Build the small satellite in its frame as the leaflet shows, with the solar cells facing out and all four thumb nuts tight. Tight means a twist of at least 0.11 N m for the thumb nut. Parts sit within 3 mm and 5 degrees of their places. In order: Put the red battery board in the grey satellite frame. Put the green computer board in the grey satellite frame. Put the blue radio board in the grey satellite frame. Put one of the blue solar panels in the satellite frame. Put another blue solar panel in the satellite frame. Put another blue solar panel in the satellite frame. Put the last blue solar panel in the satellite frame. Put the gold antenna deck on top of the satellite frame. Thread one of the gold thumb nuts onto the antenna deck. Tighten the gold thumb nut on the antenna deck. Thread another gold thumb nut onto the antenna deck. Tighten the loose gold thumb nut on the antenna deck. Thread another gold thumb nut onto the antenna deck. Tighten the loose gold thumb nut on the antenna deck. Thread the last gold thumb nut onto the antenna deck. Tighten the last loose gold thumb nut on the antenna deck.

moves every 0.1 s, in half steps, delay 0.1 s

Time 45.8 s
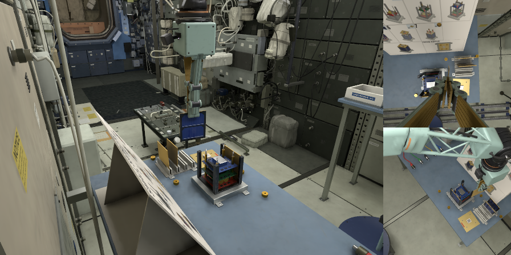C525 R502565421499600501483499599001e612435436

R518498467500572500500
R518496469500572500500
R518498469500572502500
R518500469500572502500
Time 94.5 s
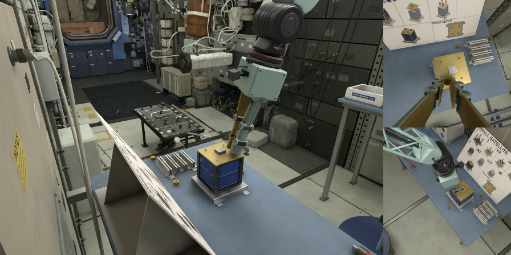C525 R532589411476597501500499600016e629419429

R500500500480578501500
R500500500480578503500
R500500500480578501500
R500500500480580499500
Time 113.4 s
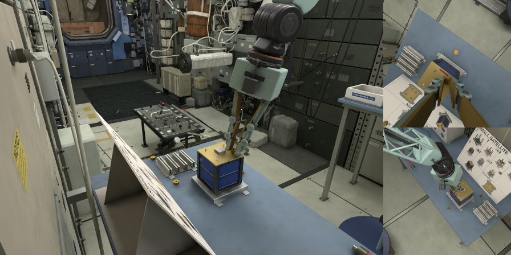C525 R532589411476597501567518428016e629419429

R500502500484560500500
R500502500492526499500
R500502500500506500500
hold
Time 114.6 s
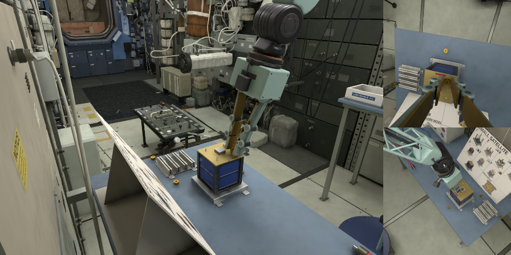C525 R532589411477597501556514418025e628419429

R500500500518428500500
R502498500520422499500
R500500500518424500500
R500500500518424500500
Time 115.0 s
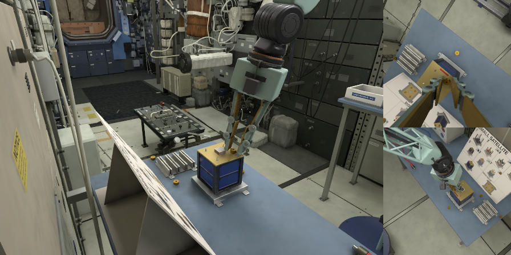C525 R532589411476597501590522463025e629418429

R500500502520422497500
R500500500520422497500
R500500500518424500500
R500500500518424500500
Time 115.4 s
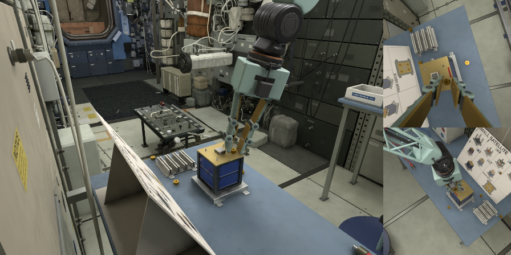C525 R532589411477597501594522524025e629419429

R500498500518422500500
R500500500518422500500
R500502500518424500500
R500500500518424500500
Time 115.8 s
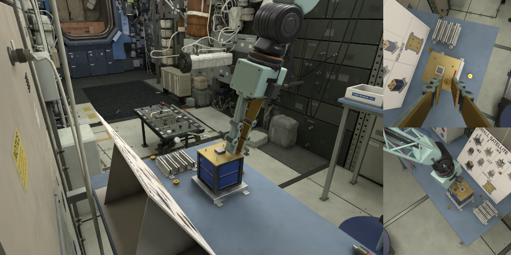C525 R532589411476597501558514580025e629418429

R500500500520424499500
R500500500520422499500
R500500500518422500500
R500500500518424498500
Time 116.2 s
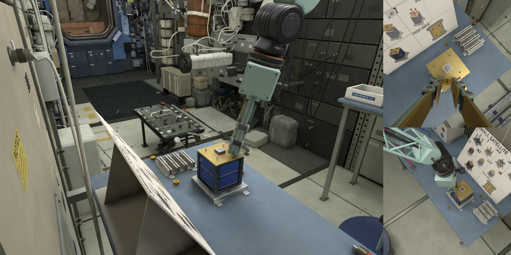C525 R532589411476597501510502599025e629418429

R500500500518424500500
R500500500518424500500
R500500502520422499500
R500500500520422499500
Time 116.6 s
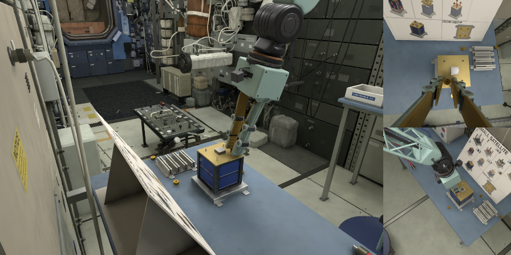C525 R532589411476597501453488587025e629418429

R500500498518424500500
R500500500518424500500
R500500500518424500500
R500500500518424500500
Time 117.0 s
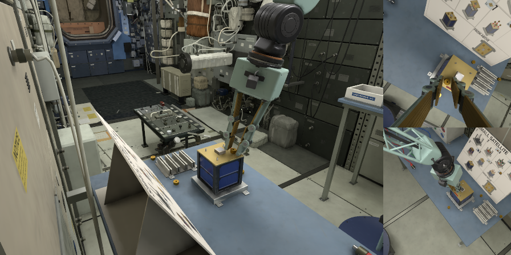C525 R532589411476597501413478544025e629418429

R500500500520422499500
R500500500520422499500
R500500500518424500500
R500500502518424500500
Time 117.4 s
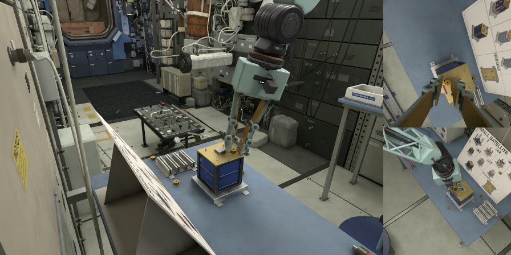C525 R532589411476597501406477477025e629418429

R500502500518424500500
R500502500514446498500
R500500500506478499500
hold
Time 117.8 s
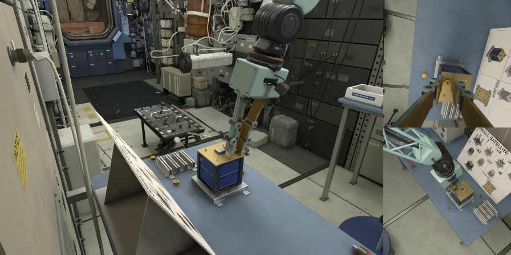C525 R532589411477597501418481446025e628419429

R500500500500502500488
R500500500
hold
hold
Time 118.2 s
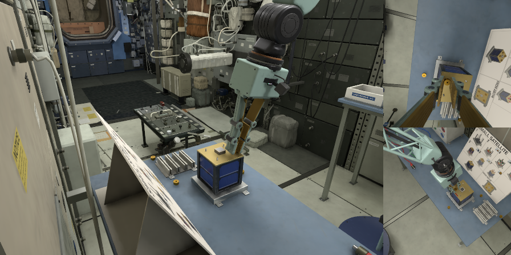C525 R532589411477597501418481447017e628419429

hold
R500500500494524501496
R500500500486556500500
R500500500482572500500
R500500502480576501500
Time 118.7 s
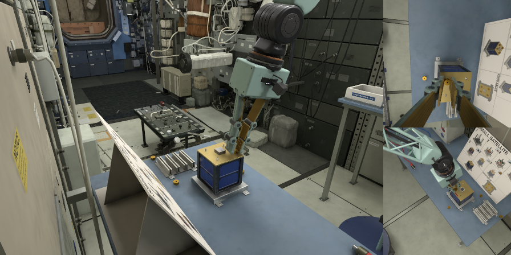C525 R532589411477597501406478473017e628419429

R500500500482578502500
R500500500482576500500
R500502500482576500500
R500502500480576501500
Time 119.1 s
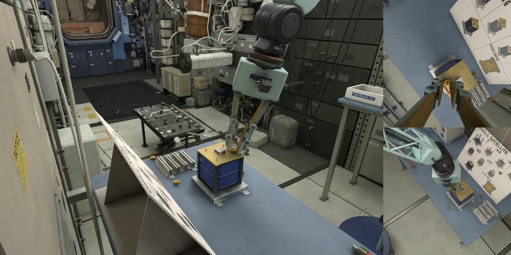C525 R532589411477597501411478540017e628419429

R500502500480578501500
R500502500482578500500
R500502500482578500500
R500500500482576500500
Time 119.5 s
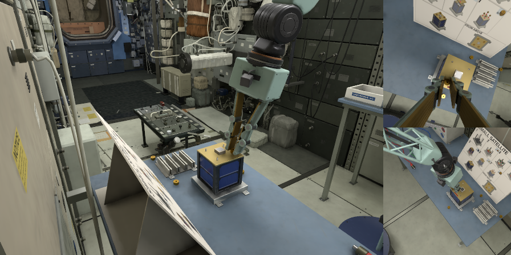C525 R532589411476597501450487585016e629419429

R500500500480576501500
R500500500482578500500
R500500500482578500500
R500502500482576500500
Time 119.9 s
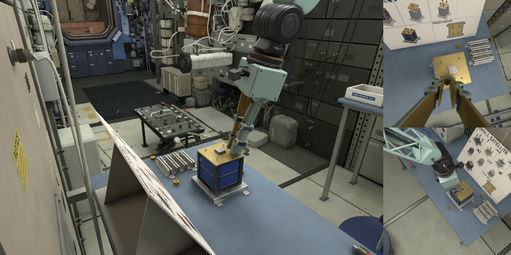C525 R532589411476597501499498600016e628419428

R500502500480576501500
R500500500480574503490
R500500500482566500500
R500500500486560500500
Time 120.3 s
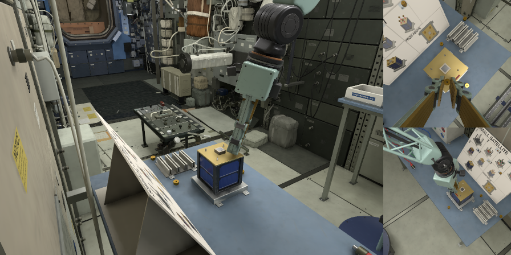C525 R532589411476597501558513581016e628419429

R500500500486556500500
R500500500486554502500
R500500500484554502500
R500500500486556502500
